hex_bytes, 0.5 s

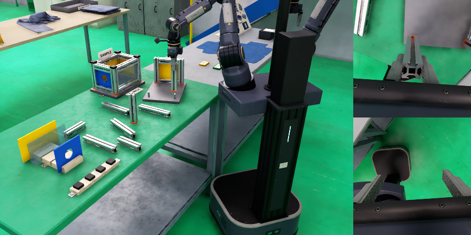R 662 537 2084, 0 100 0, 95 0 30, 110. L -15 682 1780, 0 100 0, 18 0 98, 30. Base. Camera 888, 0 49 87, 100 0 0

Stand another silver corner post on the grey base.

8008008008008008000007E1802925800800800D04800800800
